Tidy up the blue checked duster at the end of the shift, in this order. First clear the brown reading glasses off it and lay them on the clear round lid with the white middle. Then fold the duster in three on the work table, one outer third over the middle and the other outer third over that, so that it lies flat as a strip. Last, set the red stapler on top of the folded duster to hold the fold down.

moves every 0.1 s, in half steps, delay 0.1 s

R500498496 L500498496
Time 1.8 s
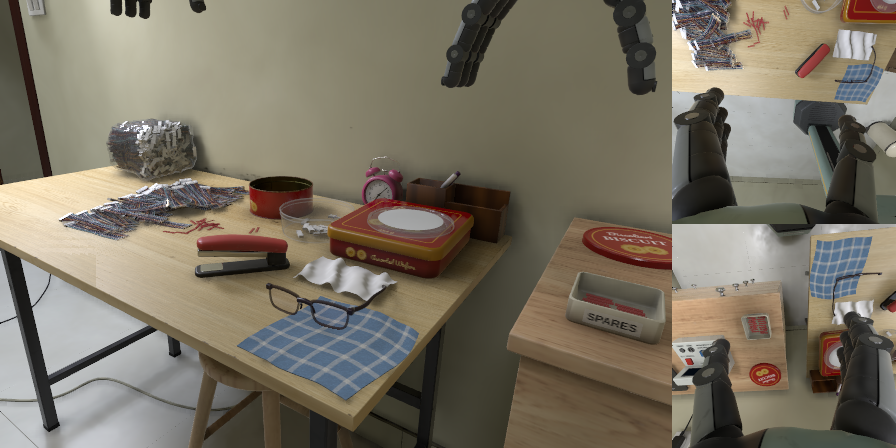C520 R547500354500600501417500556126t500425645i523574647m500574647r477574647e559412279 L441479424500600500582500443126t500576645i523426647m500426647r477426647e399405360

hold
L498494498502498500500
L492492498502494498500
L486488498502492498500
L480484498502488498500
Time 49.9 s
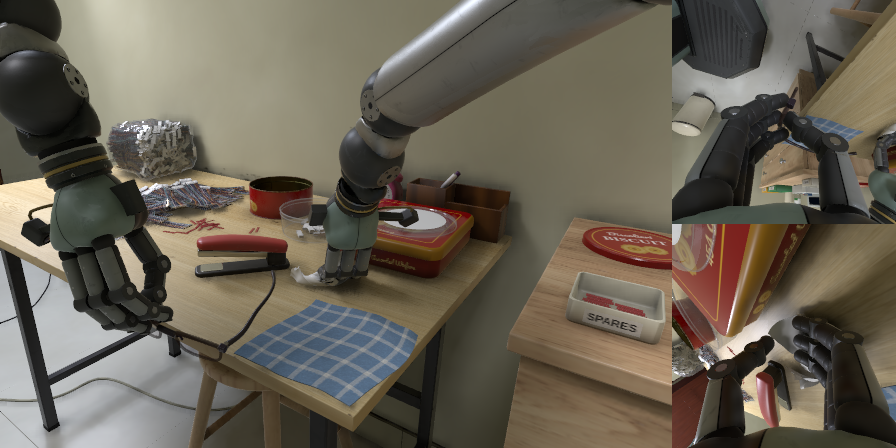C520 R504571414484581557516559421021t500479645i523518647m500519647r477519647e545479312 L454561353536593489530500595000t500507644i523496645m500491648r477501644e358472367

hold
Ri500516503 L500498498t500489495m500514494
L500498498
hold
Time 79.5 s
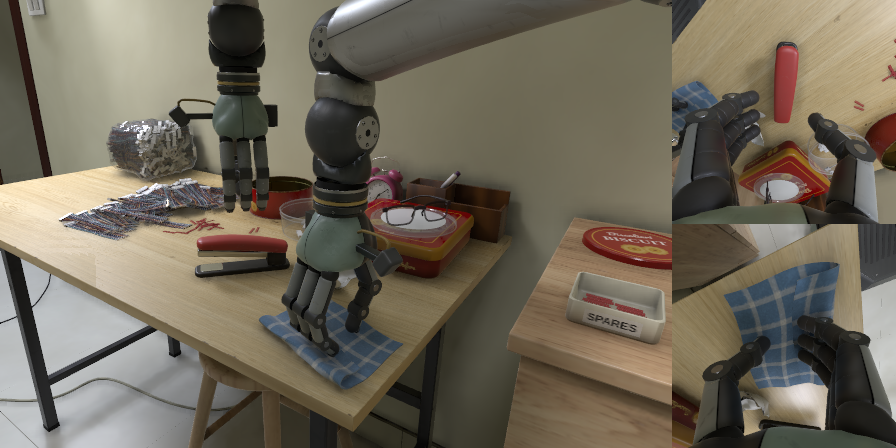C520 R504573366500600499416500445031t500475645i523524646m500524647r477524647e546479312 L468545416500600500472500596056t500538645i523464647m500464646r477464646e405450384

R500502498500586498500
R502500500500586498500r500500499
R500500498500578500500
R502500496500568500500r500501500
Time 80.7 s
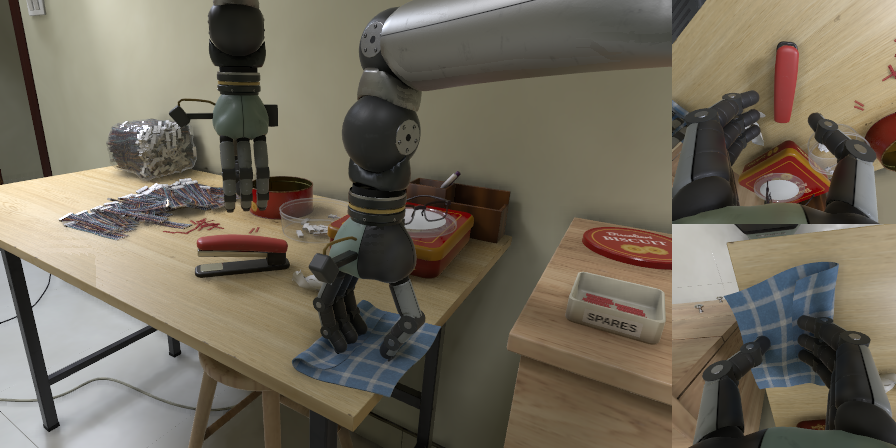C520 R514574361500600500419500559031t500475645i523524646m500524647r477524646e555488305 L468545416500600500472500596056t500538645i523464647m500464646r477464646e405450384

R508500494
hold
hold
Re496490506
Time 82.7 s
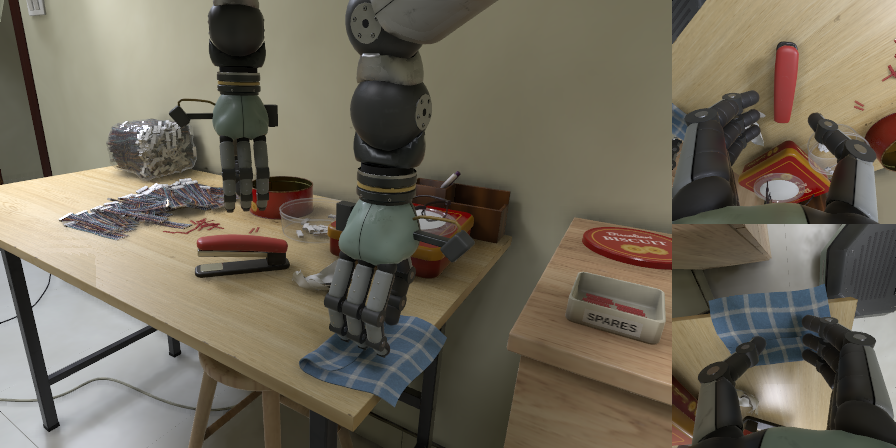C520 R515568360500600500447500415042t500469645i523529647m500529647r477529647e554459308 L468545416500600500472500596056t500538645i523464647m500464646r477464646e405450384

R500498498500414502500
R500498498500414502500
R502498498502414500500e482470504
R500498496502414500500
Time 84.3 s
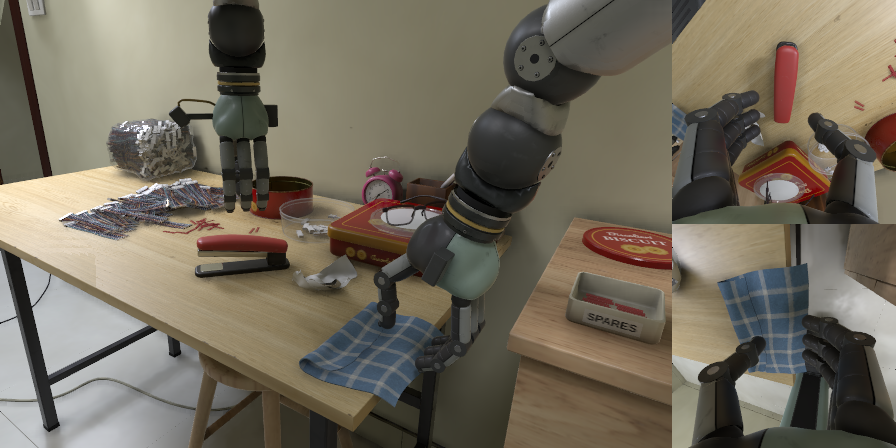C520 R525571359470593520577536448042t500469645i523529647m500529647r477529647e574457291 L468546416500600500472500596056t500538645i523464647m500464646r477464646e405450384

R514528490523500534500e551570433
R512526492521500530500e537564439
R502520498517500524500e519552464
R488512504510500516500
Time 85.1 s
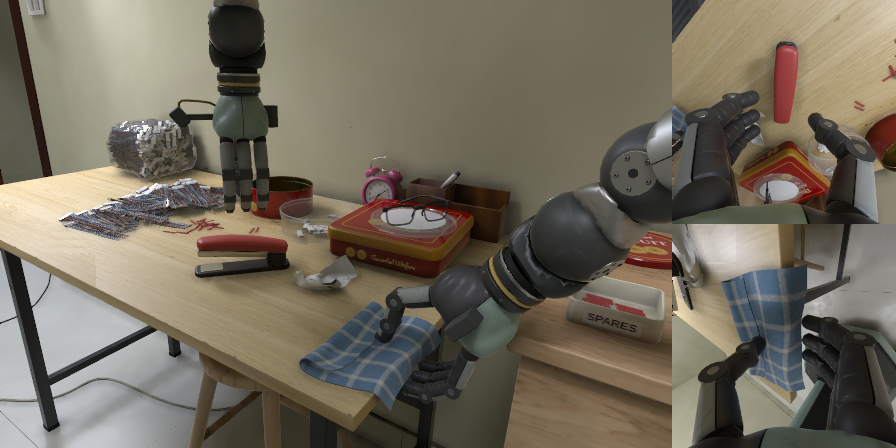C520 R524578360447577536564564457042t500469645i523529647m500529647r477529647e585475277 L468546416500600500472500596056t500538645i523464647m500464646r477464646e405450384

R498496498
hold
hold
hold
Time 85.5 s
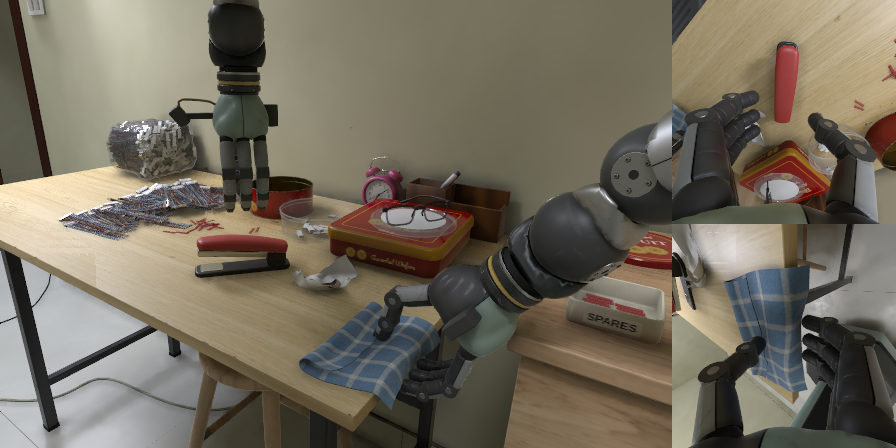C520 R524578361447576536563564457042t500469645i523529647m500529647r477529647e585476277 L468545416500600500472500596056t500538645i523464647m500464646r477464646e405450384

hold
R498498500
hold
hold
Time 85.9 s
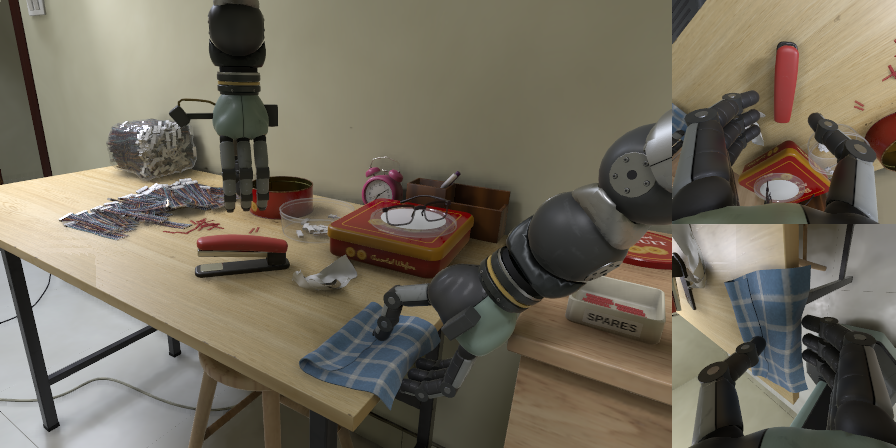C520 R523578361447576536563565457042t500469645i523529647m500529647r477529647e585476277 L468545416500600500472500596056t500538645i523464647m500464646r477464646e405450384

hold
R502496496t500504500i500497500m500496500r500497500
R504492494500498500500t500507500i500493500m500493500r500493500
R506488494t500510500i500490500m500490500r500490500
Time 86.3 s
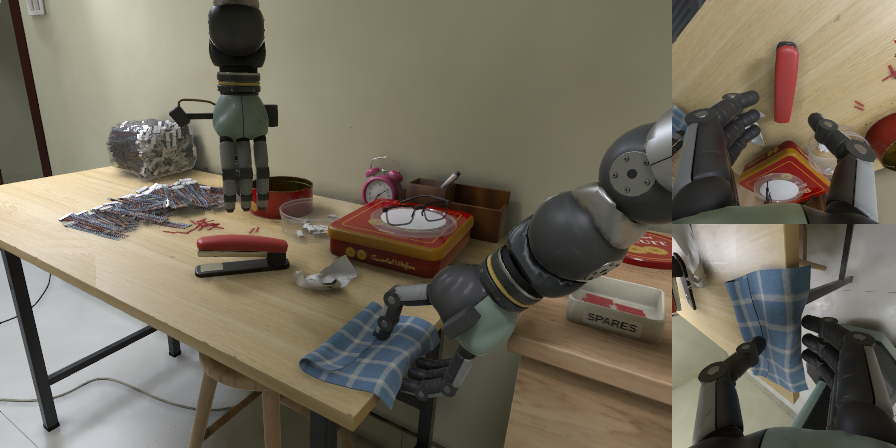C520 R524577361447576536563565457039t500471645i523528647m500528647r477528647e585476277 L468545416500600500472500596056t500538645i523464647m500464646r477464646e405450384

R506484494t500512500i500488500m500489500r500489500
R504482496t500509500i500492500
R502484496t500504498i500497499m500498499r500498499
R500486498t500501500i500498500m500499500r500499500
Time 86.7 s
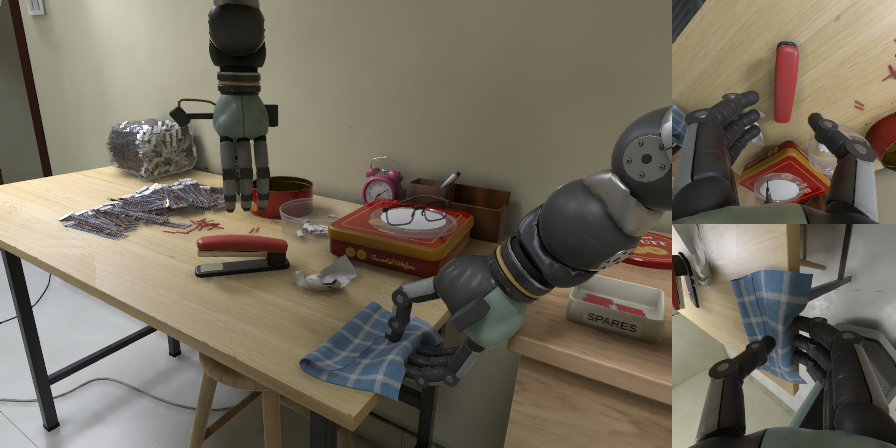C520 R525574360447577536564564458018t500482645i523518647m500517647r477517647e586474276 L468545416500600500472500596056t500538645i523464647m500464646r477464646e405450384

R500490498t500503500i500495500m500496500r500496500
R502492498t500502500i500499500m500499500r500499500
R500492498t500506498i500497499m500497499r500497499
Rt500506498i500497498m500497499r500498499
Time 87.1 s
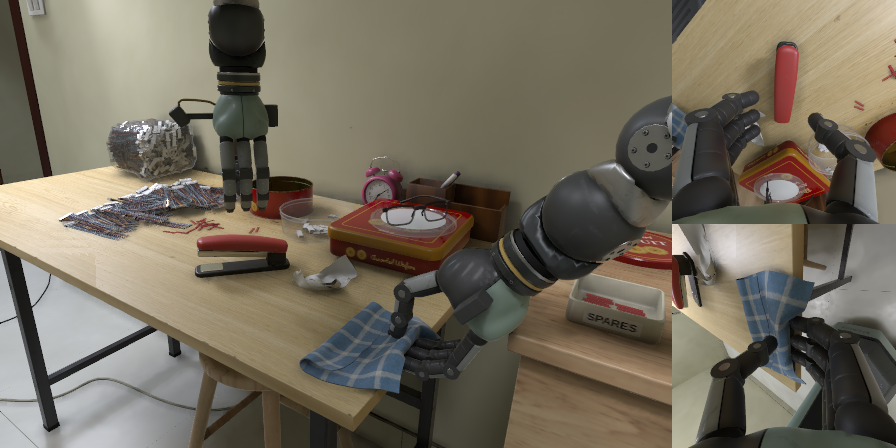C520 R525573360446576536564564458014t500484645i523516647m500515646r477515646e586472275 L468545416500600500472500596056t500538645i523464647m500464646r477464646e405450384

R500496498i500497499
R500496498
Rt500503499i500498500m500498500r500498500
Rt500503499i500497500r500497500
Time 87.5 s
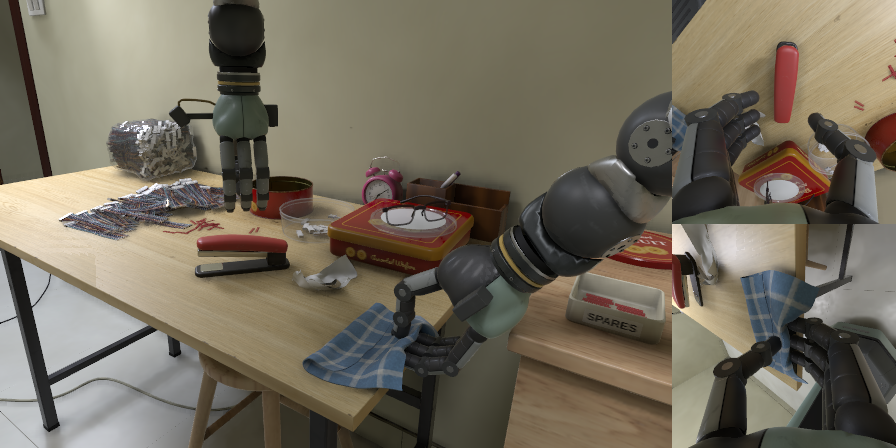C520 R525572360446576536564565458006t500489643i523513646m500513646r477513646e586472275 L468545416500600500472500596056t500538645i523464647m500464646r477464646e405450384

Rt500504498i500497499m500498499
Rt500505499i500497499m500497499r500497499
Rt500505499i500497499m500496499r500497499
hold
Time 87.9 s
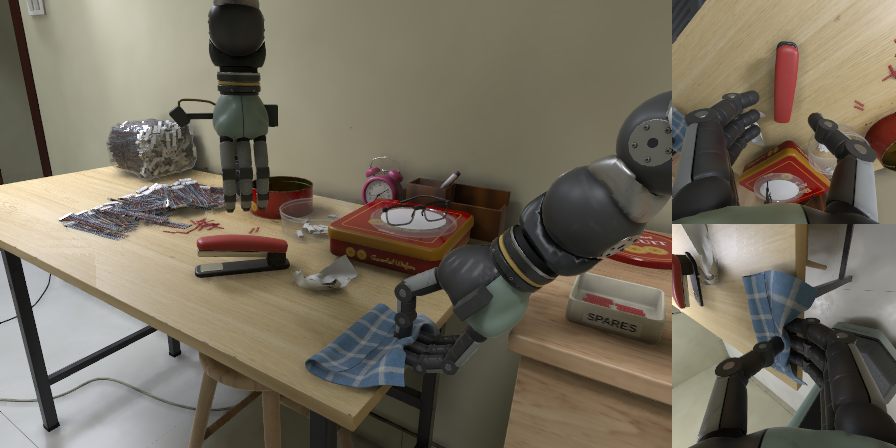C520 R525572360446576536564564458001t500492642i523510645m500511645r477510645e586472275 L468545416500600500472500596056t500538645i523464647m500464646r477464646e405450384

Rt500502500i500499500
Rt500500501i500500501m500498500r500500501
Rt500499501i500501501
Rt500499501
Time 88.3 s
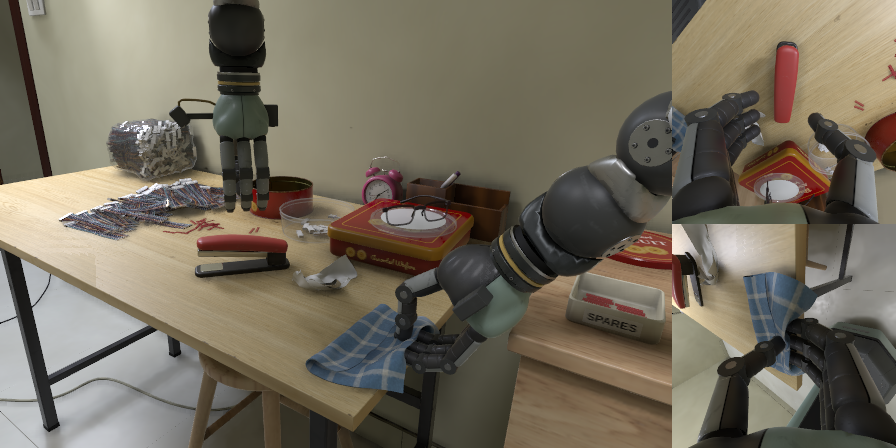C520 R525572360446576536564564458001t500493643i523509645m500511646r477509645e586472275 L468545416500600500472500596056t500538645i523464647m500464646r477464646e405450384

hold
hold
Rt500497501i500502501m500501501r500502501
R502498498498502500500t500487502i500511502m500510501r500511501
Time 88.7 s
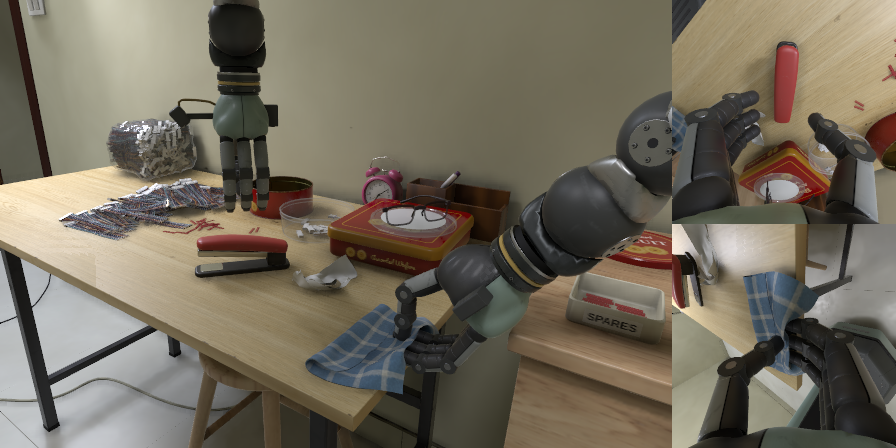C520 R525572360446576536564564458001t500492644i523509646m500511646r477510646e586472275 L468545416500600500472500596056t500538645i523464647m500464646r477464646e405450384

R504500498t500477502i500521501m500520501r500520501
R504502496t500476501i500520500m500520500r500520500
R502504494i500516500m500515500r500516500
R502504496t500490499m500508499
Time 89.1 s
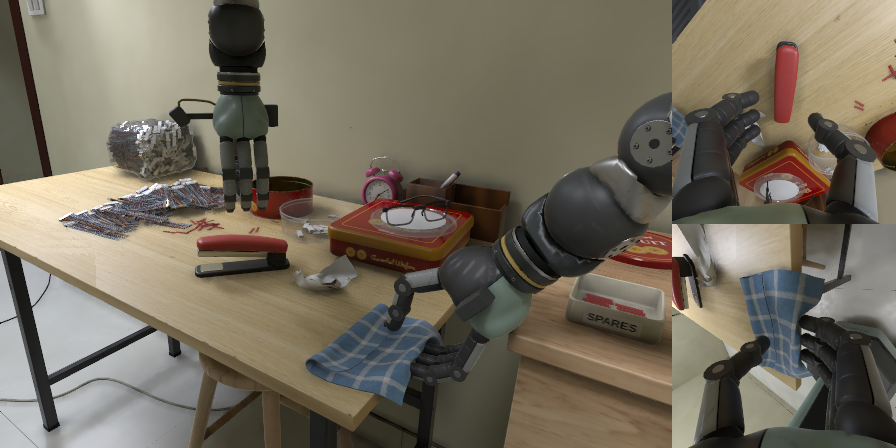C520 R526572359447577535563564457039t500471646i523528647m500529647r477528647e586472275 L468545416500600500472500596056t500538645i523464647m500464646r477464646e405450384

R502504496i500504500
R502504496
R502506498
R502506498
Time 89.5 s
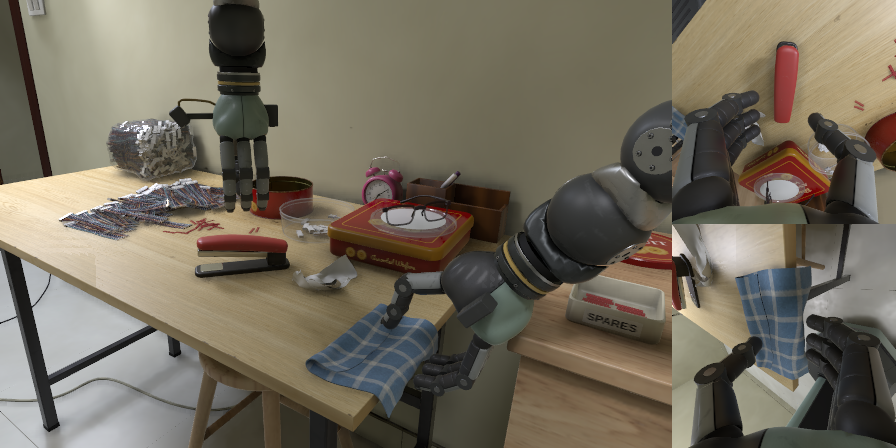C520 R526574359447577535563564457051t500465645i523534647m500534646r477534647e586473274 L468545416500600500472500596056t500538645i523464647m500464646r477464646e405450384

R500506496
R502506496
R502506498
R502508498
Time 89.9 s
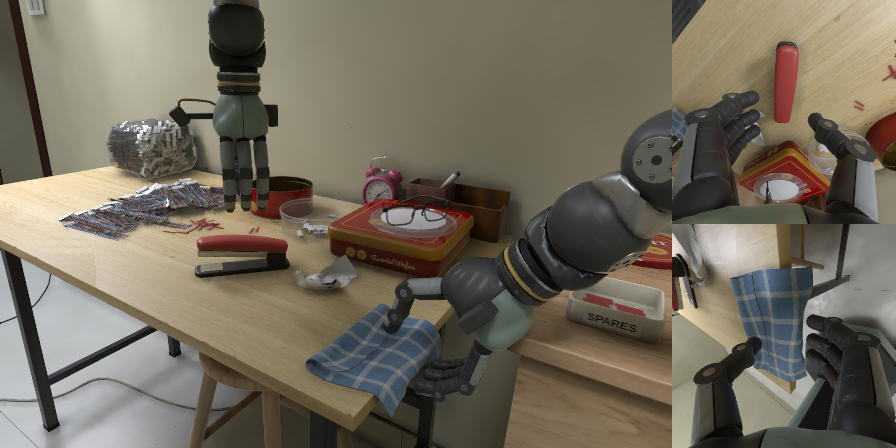C520 R526575359447577535563564457051t500465645i523534647m500534646r477534647e586474274 L468545416500600500472500596056t500538645i523464647m500464646r477464646e405450384

R502510496
R502512496
R504514494
R506514494
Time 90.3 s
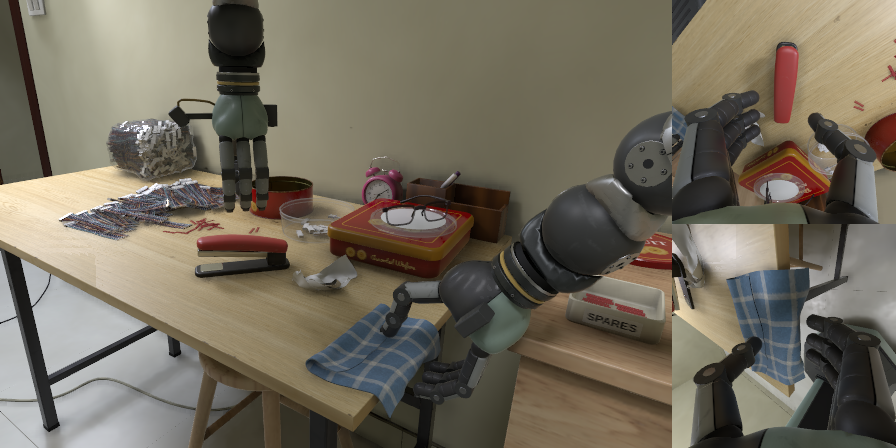C520 R526577359448578535564563457052t500465645i523534647m500534646r477534647e586474276 L468545416500600500472500596056t500538645i523464647m500464646r477464646e405450384

hold
R508506492
hold
hold
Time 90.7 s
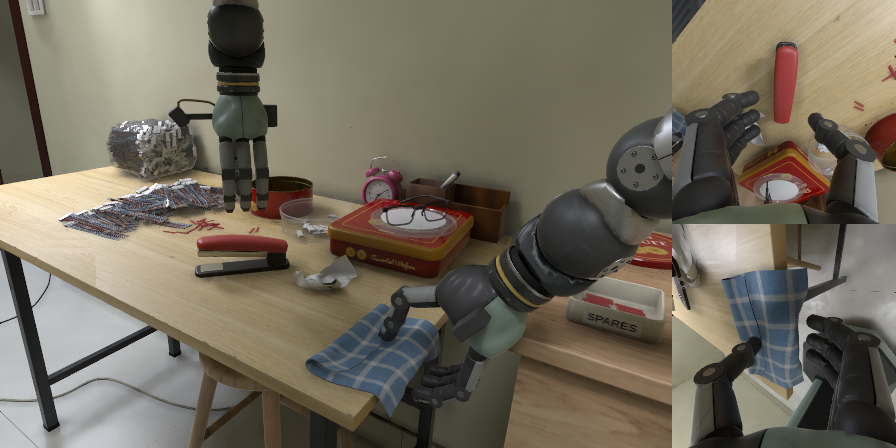C520 R526578359448578534565562457052t500465645i523534647m500534646r477534647e585475276 L468546416500600500472500596056t500538645i523464647m500464646r477464646e405450384

hold
R508506492
R508510492
R510512492
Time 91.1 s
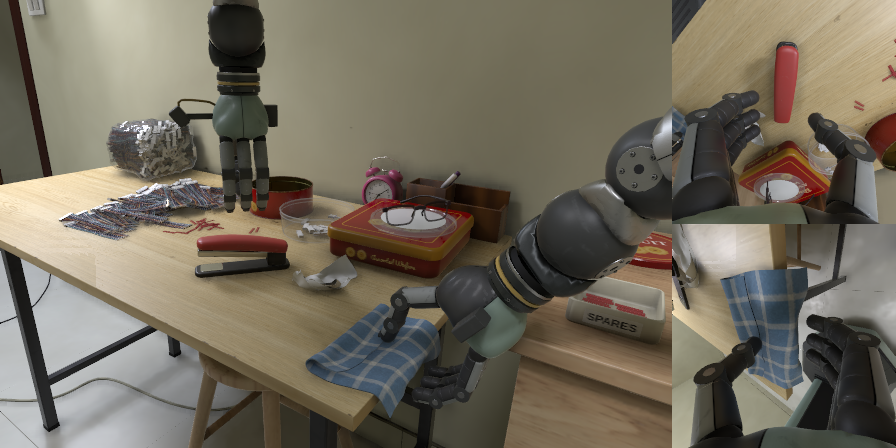C520 R526578359448578534565562457052t500465645i523534647m500534646r477534647e585475277 L468545416500600500472500596056t500538645i523464647m500464646r477464646e406450384

R510512492
R510514492
R510514492
R502498498500500500500
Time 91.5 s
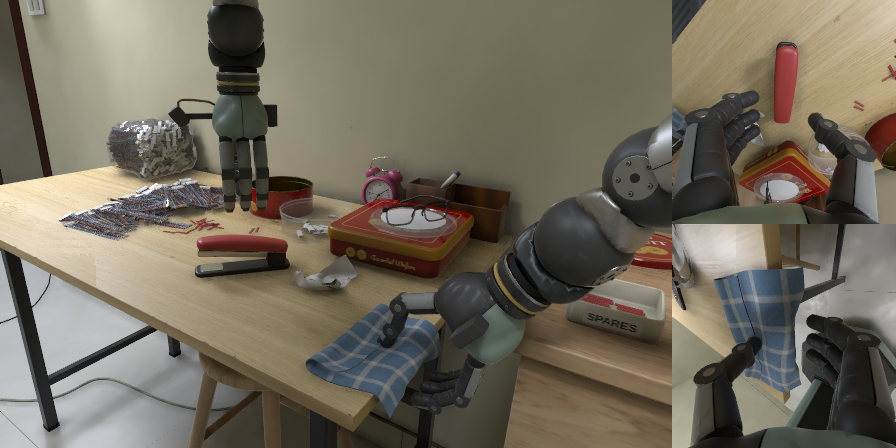C520 R526580359448578534565562457052t500464645i523534647m500534646r477534647e585476277 L468545416500600500472500596056t500538645i523464647m500464646r477464646e405450384

hold
hold
hold
hold
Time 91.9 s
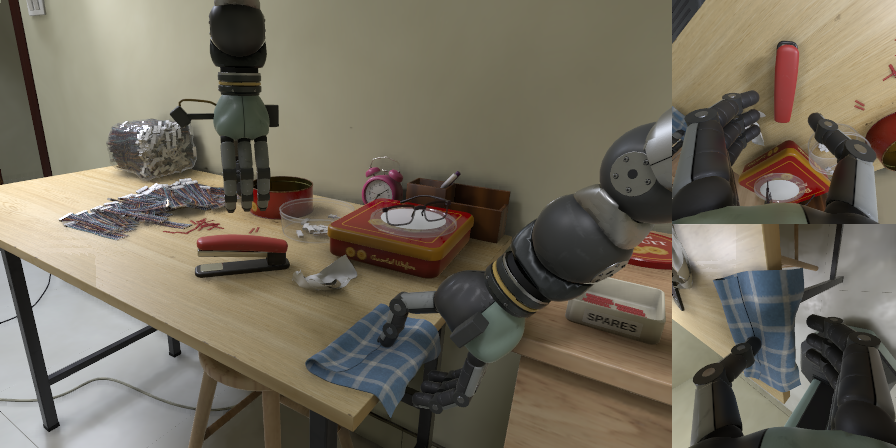C520 R526580359449579534566561456052t500464645i523534647m500534646r477534647e584475278 L468545416500600500473500596056t500538645i523464647m500464646r477464646e406450384

L500498498
hold
R496500500
R488500504
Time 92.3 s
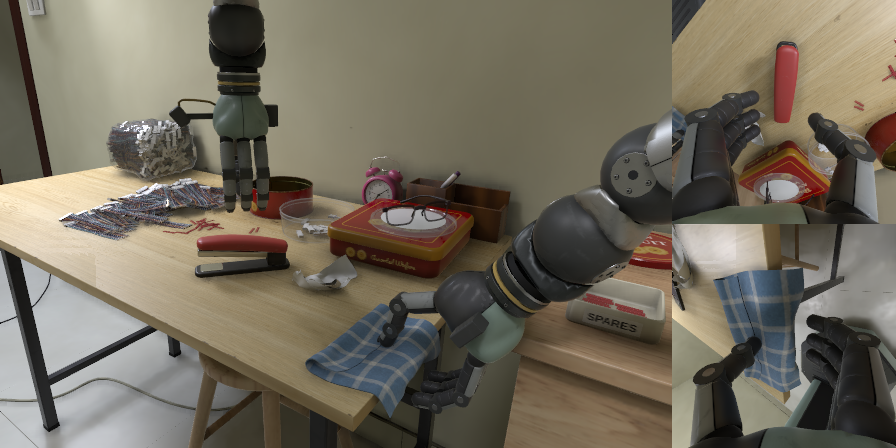C520 R526580359449579534566561456052t500464645i523534647m500534646r477534647e584475277 L468545416500600500472500596056t500538645i523464647m500464646r477464646e405450384

R484496508
R486492508
R490484504
R496480500
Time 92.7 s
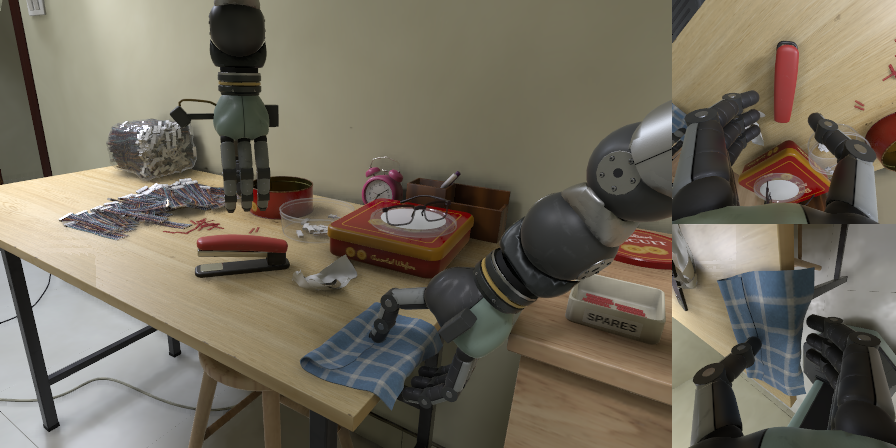C520 R523579361448579534566562457052t500464645i523534647m500534646r477534647e584476279 L468546416500600500472500596056t500538645i523464647m500464646r477464646e406450384

R500484498
hold
L498498498
hold
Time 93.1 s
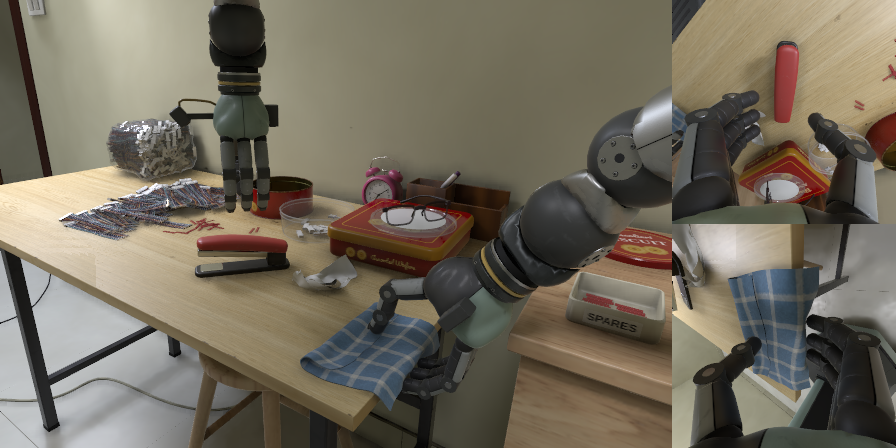C520 R523577361448579534565562457052t500464645i523534647m500534646r477534647e584474279 L468545416500600500472500596056t500538645i523464647m500464646r477464646e406450384

hold
hold
R508500492502500502500
R518504488504502504500
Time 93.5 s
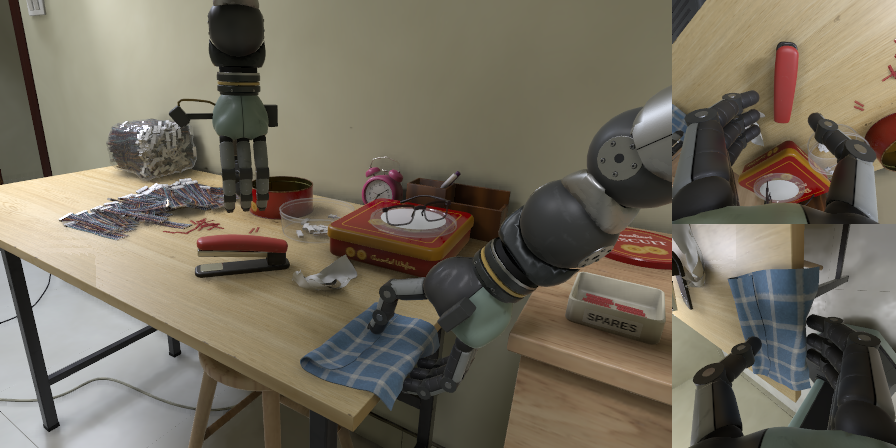C520 R523577361448578534565562457052t500464645i523534647m500534646r477534647e584474279 L468545416500600500472500596056t500538645i523464647m500464646r477464646e405450384

R516508488504502504500
R510510492
R504508496 L500498498
hold
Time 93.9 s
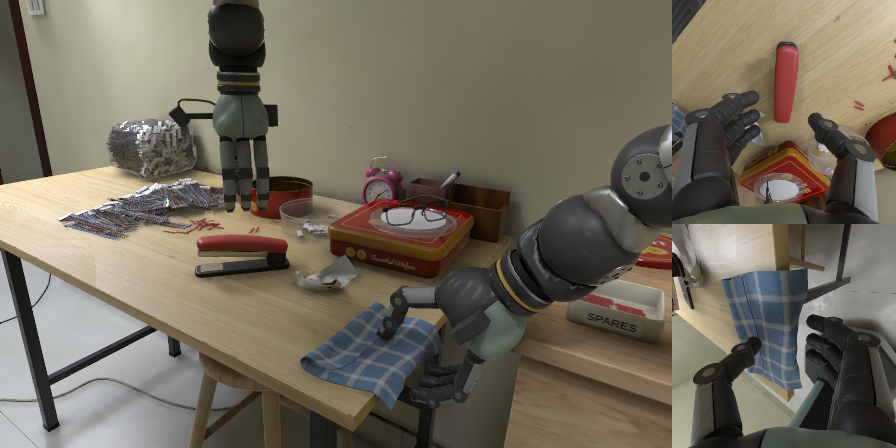C520 R525578359447577536564564458052t500464645i523534647m500534646r477534647e586476276 L468545416500600500472500596056t500538645i523464647m500464646r477464646e405450384

R504502496500500502500
hold
hold
hold
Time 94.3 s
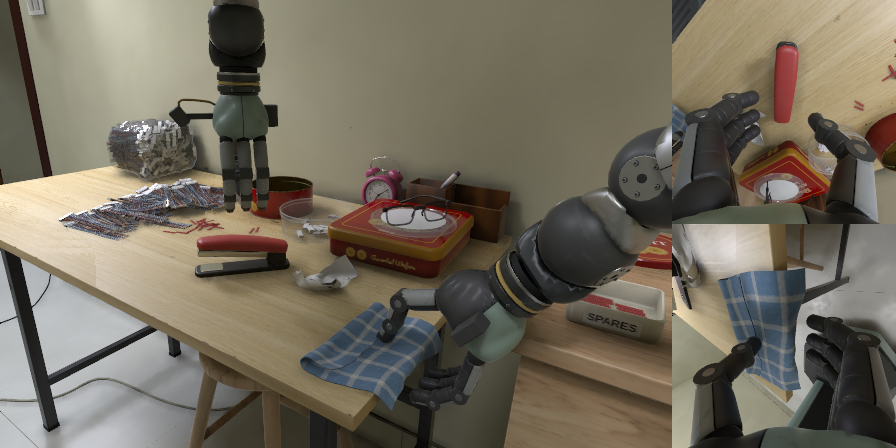C520 R525579359447577536564564458052t500464645i523534647m500534646r477534647e585476276 L468545416500600500472500596056t500538645i523464647m500464646r477464646e405450384

R504502496
R504506496
R504508496
R504508496
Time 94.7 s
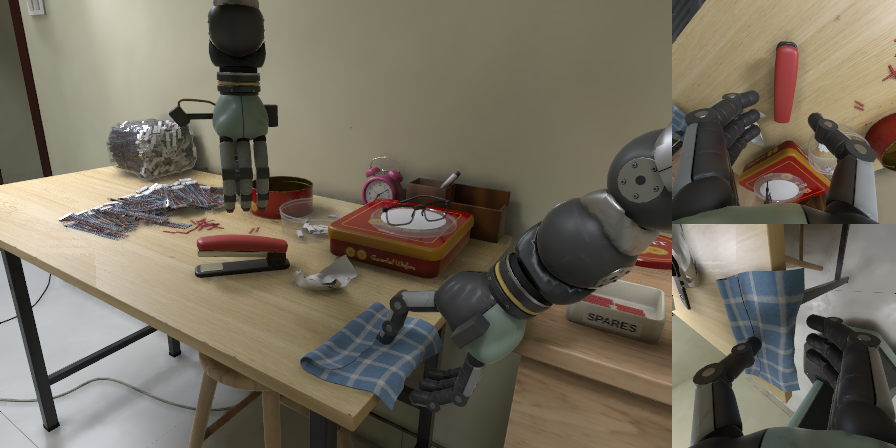C520 R525579359447577536564564457052t500464645i523534647m500534646r477534647e585476276 L468545416500600500472500596056t500538645i523464647m500464646r477464646e405450384

R504508496
R504508498
R504508498
R502498498500500500500
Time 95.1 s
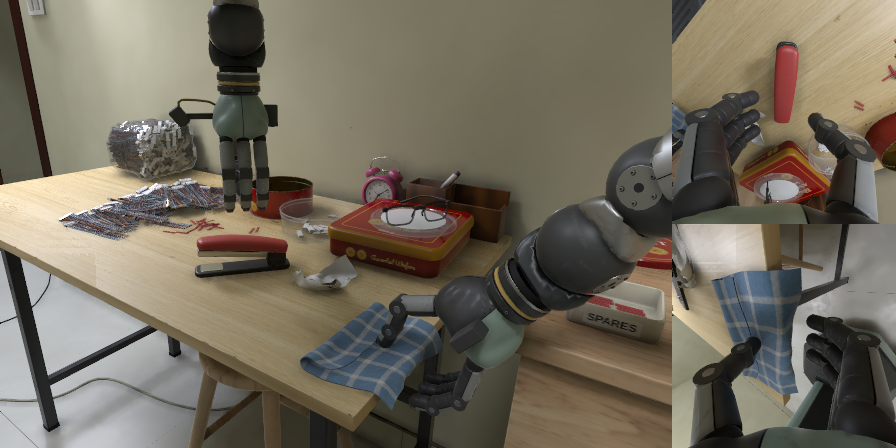C520 R525581359447577536564564458053t500463645i523534647m500534646r477534647e585477276 L468545416500600500472500596056t500538645i523464647m500464646r477464646e405450384

hold
R502498498500500502500t500502500
hold
hold
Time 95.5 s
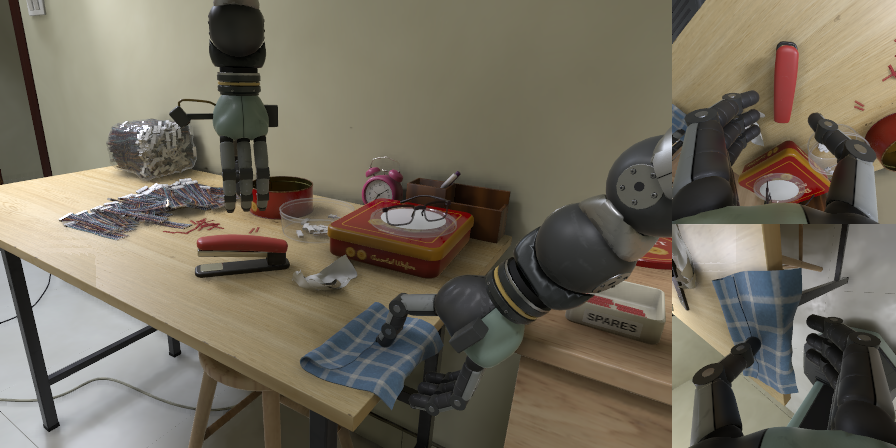C520 R525580359447577536564564457053t500464645i523534647m500534646r477534647e585477276 L468545416500600500472500596056t500538645i523464647m500464646r477464646e406450384

Rt500502500
R504500498500500502500
R502500500
R498500502
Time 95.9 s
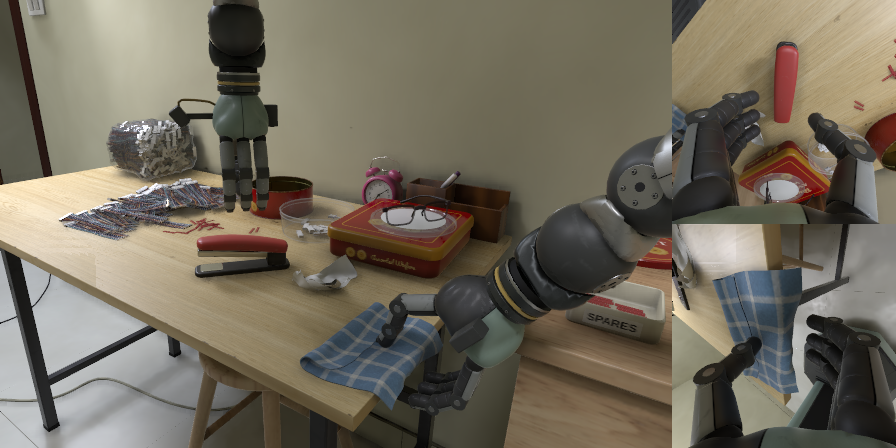C520 R525580359447577536564564457052t500464645i523534647m500534646r477534647e585477276 L468545416500600500472500596056t500538645i523464647m500464646r477464646e405450384

R494500504
R490500506
R488500506
R488500506
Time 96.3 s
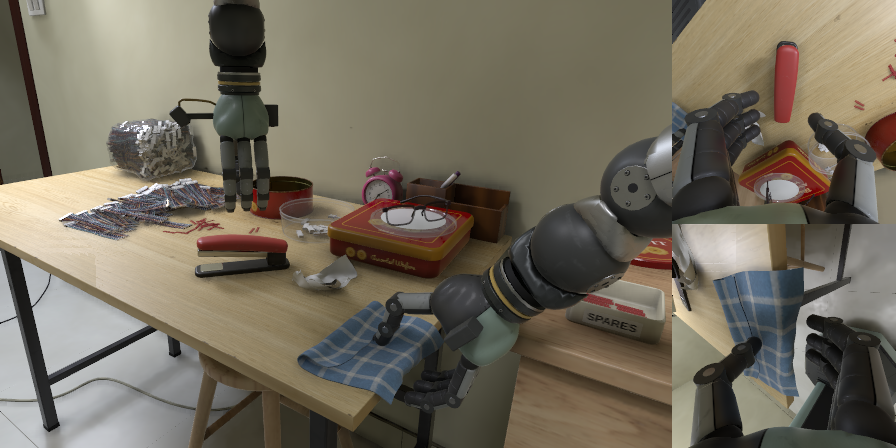C520 R524580361447577536564564457052t500464645i523534647m500534646r477534647e585478277 L468545416500600500472500596056t500538645i523464647m500464646r477464646e406450384

R490500504
R492500500
hold
hold
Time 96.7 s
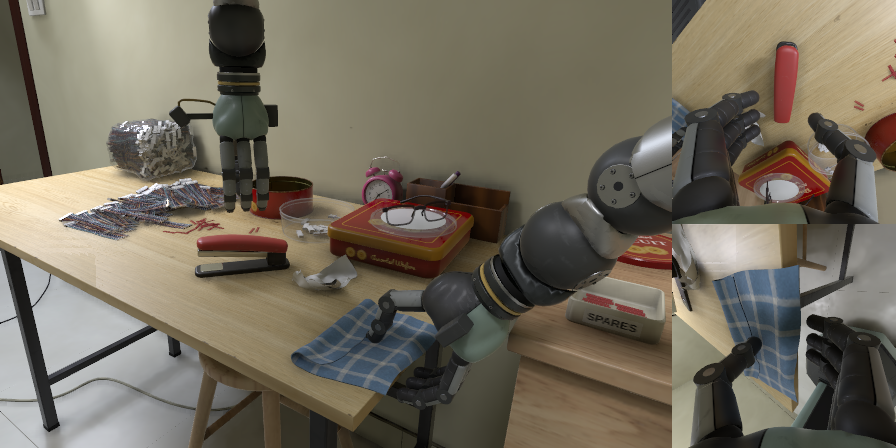C520 R522580362447577536563564457052t500464645i523534647m500534646r477534647e584478278 L468545416500600500472500596056t500538645i523464647m500464646r477464646e405450384

R500500498t500501501
hold
R500498498
R502492496t500502500
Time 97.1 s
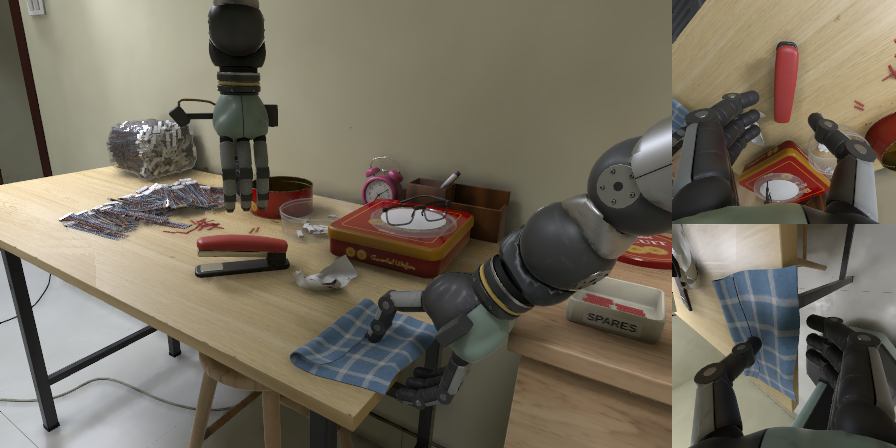C520 R522580362447576536563564457052t500464645i523534647m500534646r477534647e584478278 L468545416500600500472500596056t500538645i523464647m500464646r477464646e405450384

R504486496
R502478498
R498476500t500500499
hold
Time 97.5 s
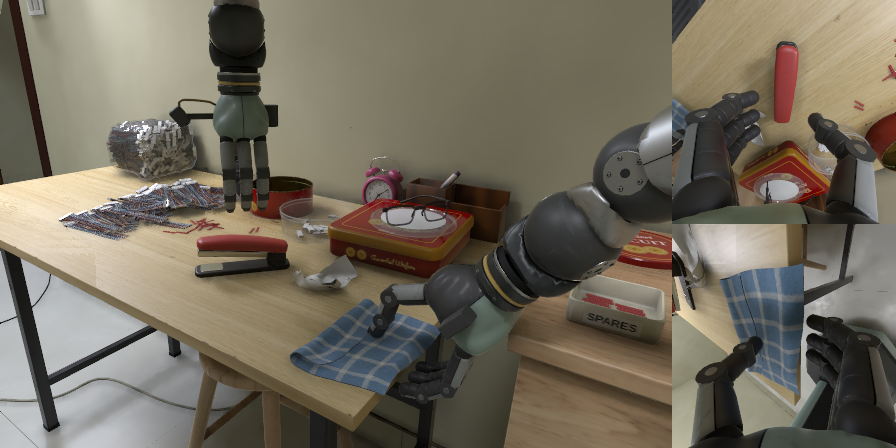C520 R523577361447577536564564457051t500465645i523534647m500534646r477534647e584477277 L468545416500600500472500596056t500538645i523464647m500464646r477464646e405450384

Rt500499500
Rt500499500
R500498498
hold
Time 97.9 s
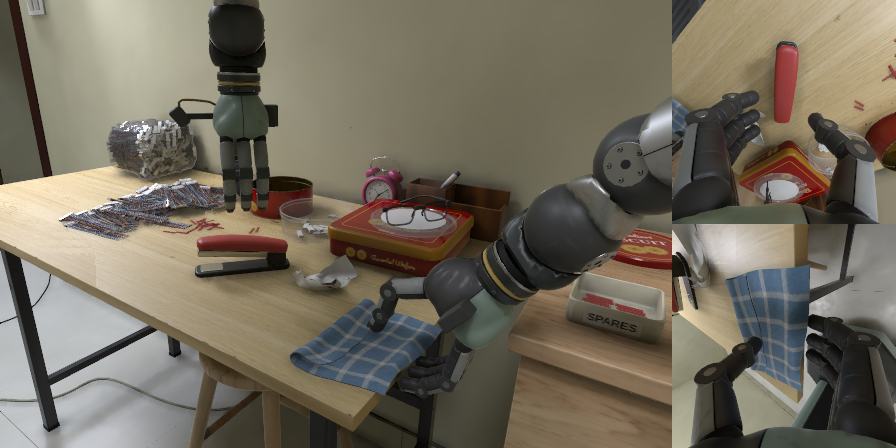C520 R522576361447577536564564457051t500465645i523534647m500534646r477534647e585476277 L468545416500600500472500596056t500538645i523464647m500464646r477464646e405450384

hold
R502498498
hold
hold
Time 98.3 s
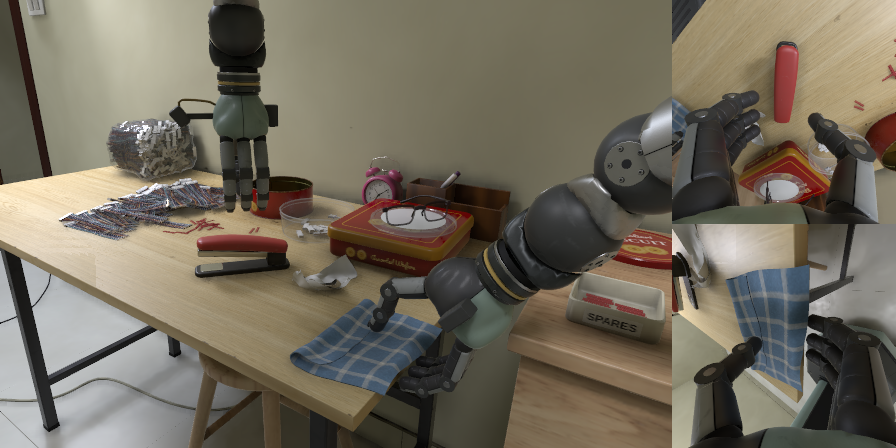C520 R523576361447577536564564457051t500465645i523534647m500534646r477534647e585476277 L468545416500600500472500596056t500538645i523464647m500464646r477464646e405450384

R500498496
hold
hold
R498492500
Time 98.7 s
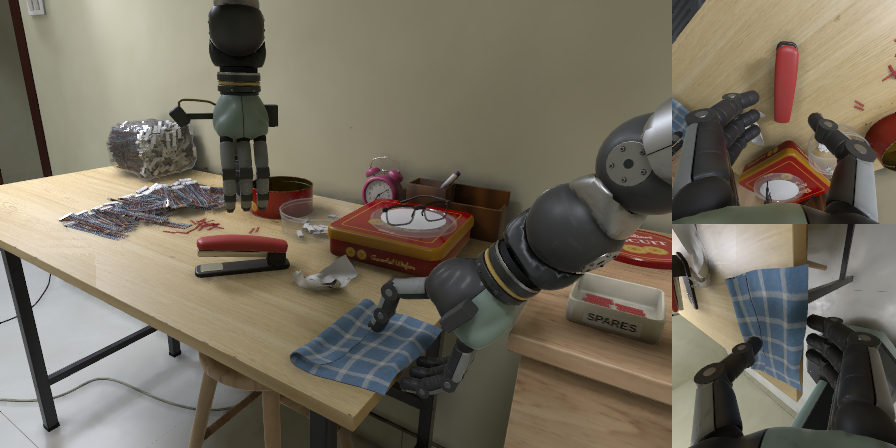C520 R523576361447577536564564457051t500465645i523534647m500534646r477534647e585476277 L468545416500600500472500596056t500538645i523464647m500464646r477464646e405450384

R496486500
R496482498
R500482498
R500484500
